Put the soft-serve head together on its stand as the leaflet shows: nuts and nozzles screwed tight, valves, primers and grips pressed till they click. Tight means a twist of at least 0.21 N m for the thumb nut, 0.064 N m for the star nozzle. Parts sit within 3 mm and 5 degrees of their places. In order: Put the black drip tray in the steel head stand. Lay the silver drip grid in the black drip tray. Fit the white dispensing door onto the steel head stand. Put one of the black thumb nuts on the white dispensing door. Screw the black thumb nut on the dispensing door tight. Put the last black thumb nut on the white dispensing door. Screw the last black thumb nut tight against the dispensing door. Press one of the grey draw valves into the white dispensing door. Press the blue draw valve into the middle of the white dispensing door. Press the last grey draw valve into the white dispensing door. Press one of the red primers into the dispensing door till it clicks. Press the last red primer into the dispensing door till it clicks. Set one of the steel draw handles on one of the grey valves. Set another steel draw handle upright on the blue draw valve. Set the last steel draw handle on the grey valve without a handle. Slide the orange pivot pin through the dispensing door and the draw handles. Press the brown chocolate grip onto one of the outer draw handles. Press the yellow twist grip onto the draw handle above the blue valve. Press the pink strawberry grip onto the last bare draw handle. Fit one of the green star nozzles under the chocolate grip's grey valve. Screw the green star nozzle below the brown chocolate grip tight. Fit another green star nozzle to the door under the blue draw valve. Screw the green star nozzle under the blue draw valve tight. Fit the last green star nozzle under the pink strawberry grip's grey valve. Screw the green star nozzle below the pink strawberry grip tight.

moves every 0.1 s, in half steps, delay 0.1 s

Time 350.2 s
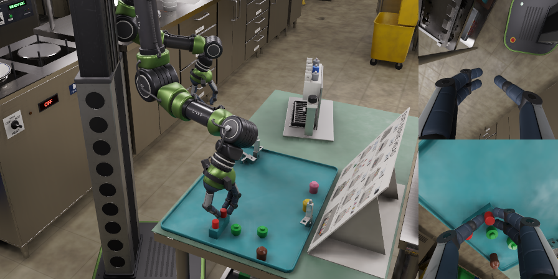C532 R507711494508599506582490556013t500485645i512515646m488515647e459647565 L495721683520598501402520496020t500519645i512482647m488482647e419641681

Rt500499500m500500499
Ri500495500m500500499
Ri500495500
R498496502t500505498i500499499m500497499
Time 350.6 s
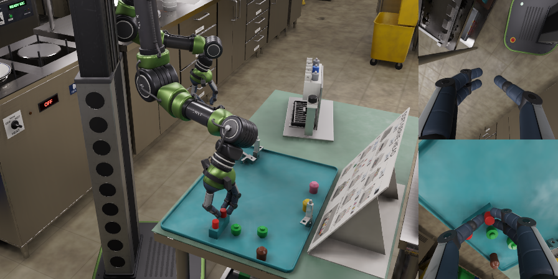C532 R507711494508599506582490556011t500484646i512511647m488514646e459647565 L495721683520598501402520496020t500519645i512482647m488482647e419641681

R498490502t500512496i500496498m500492498
R500478502
R500464502t500511496i500493497m500491497
R500454500i500492496m500489496
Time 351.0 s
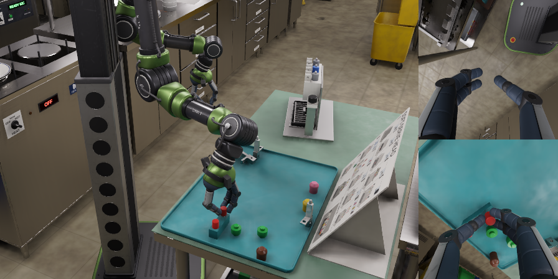C532 R507709494508599506582490556008t500488645i512511646m488514647e459647565 L495721683520598501402520496020t500519645i512482647m488482647e419641681

R500450500t500510496
R500460500i500492497
R500476502
R498490502
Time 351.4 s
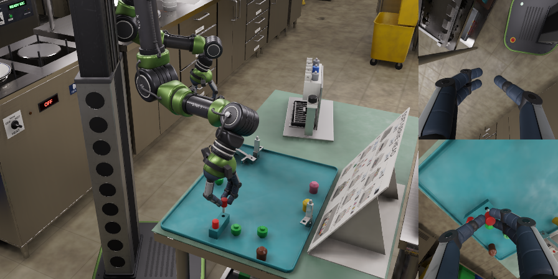C532 R507701494508599506582490556007t500488645i512510646m488514647e459647565 L495721683520598501402520496020t500519645i512482647m488482647e419641681

hold
hold
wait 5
R509490520498494500500
R521482540498488500500
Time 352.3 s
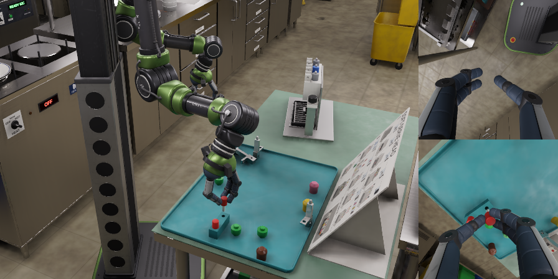C532 R507701494508599506582490556007t500488645i512510646m488514647e459647565 L495721683520598501402520496020t500519645i512482647m488482647e419641681

R536472569500478500500
R549462588500470498500
R557456604502462498500
R563452611502458498500t500511496i500492497m500487495
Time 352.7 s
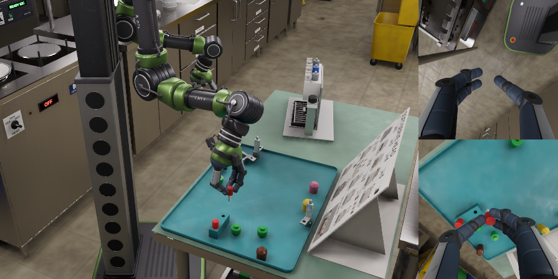C532 R512697504507600506576490564007t500488645i512510646m488514647e457648568 L495721683520598501402520496020t500519645i512482647m488482647e419641681

R567452616502454498500t500513494i500491496m500486494
R571454614502452498500t500515493i500490495m500485493
R568456610502452498500
R564456605502452498500i500490496
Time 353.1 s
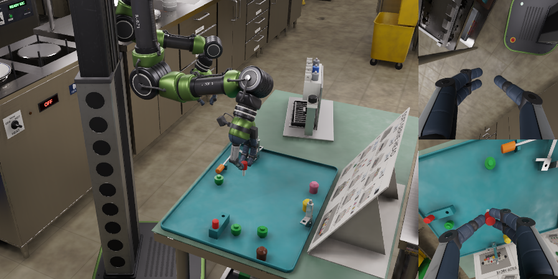C532 R523689523506599508557490582006t500488645i512510646m488513646e454648571 L495721683520598501402520496020t500519645i512482647m488482647e419641681

R561456602502452498500t500514494
R559456600502450498500
R557456600502450498500
R557458600502450498500
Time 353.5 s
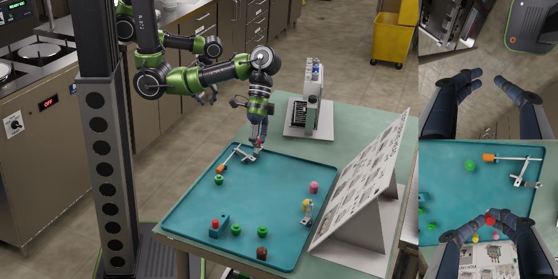C532 R534682541503599510531490594006t500488645i512509645m488513646e457648571 L495721683520598501402520496020t500519645i512482647m488482647e419641681

R559460600502452498500
R559462600504452499500
R559460600504452501500
R557460602502450500500
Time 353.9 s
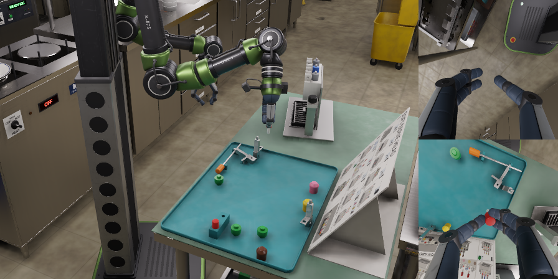C532 R544675558501599511503489599006t500488645i512509645m488513646e463647571 L495721683520598501402520496020t500519645i512482647m488482647e419641681

R559458602502450498500t500512495i500493497m500486494
R559460602502452498500t500510496i500495498m500487495
R559462602502452498500
R557464602502452500500t500509496m500488495
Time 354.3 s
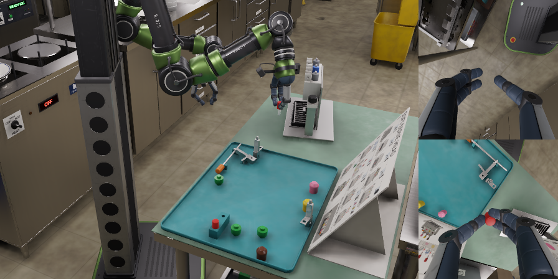C532 R554668575497599511474488596006t500488645i512509645m488513646e473645574 L495721683520598501402520496020t500519645i512482647m488482647e419641681

R557464600502452500500
R559464600502452500500t500510496m500487495
R561464602504452499500
R563466605504452499500
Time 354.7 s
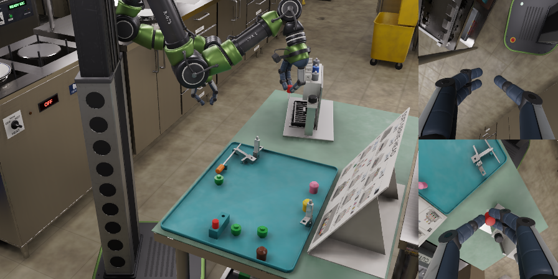C532 R565662593493599511448487585007t500488645i512509646m488513646e484642580 L495721683520598501402520496020t500519645i512482647m488482647e418641681

R562466607502450498500t500512495i500493498m500486494
R564466609502450500500t500514494i500492497m500485493
R563470615502452500500m500484493
R564472617502452500500
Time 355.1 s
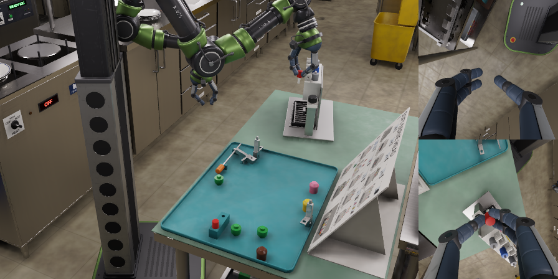C532 R576657611490599509426486566006t500488645i512509646m488513646e496636588 L495721683520598501402520496020t500519645i512482647m488482647e418641681

R560478616502456498500
R559482610502458498500
R552488595502466498500
R546492581502470498500
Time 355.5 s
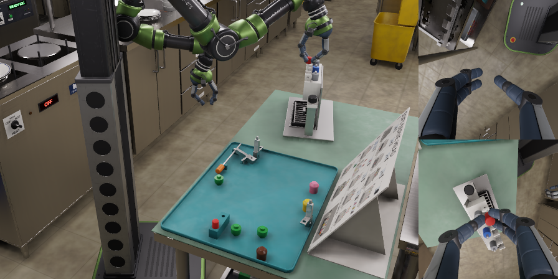C532 R586653631487599506411485544006t500488645i512509646m488513646e506626598 L495721683520598501402520496020t500519645i512482647m488482647e418641681

R541496568502476498500
R535500563502478498500
R533508557502482500500
R531514554502484500500
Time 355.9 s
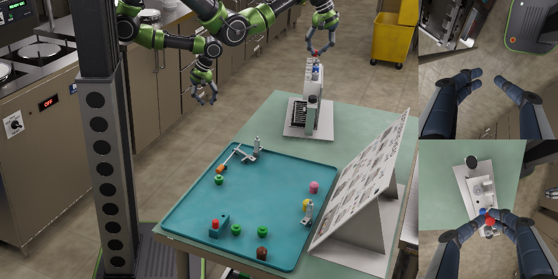C532 R594652644486599504405485528006t500488645i512509646m488513646e513618606 L495721683520598501402520496020t500519645i512482647m488482647e418641681

R526524545
R522530536
R514534523500498498500
R508532514
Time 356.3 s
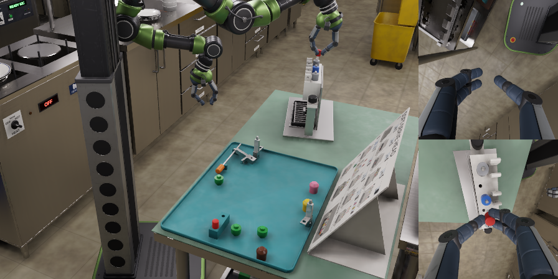C532 R599656653484599504404484521006t500488645i512509646m488513646e517610610 L495721683520598501402520496020t500519645i512482647m488482647e418641681

R503520505
Rt500509497i500496498m500487494
hold
hold
